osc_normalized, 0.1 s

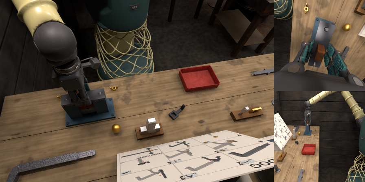R 707 -435 131, 0 0 -100, 97 -23 0, 42. Base. Camera 1058 -406 629, -48 25 -84, 43 90 1

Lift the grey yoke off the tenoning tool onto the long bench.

[-0.001, -0.001, 0.068, 0.000, 0.000, 0.000, 0.43, 0.000, 0.000, 0.000]
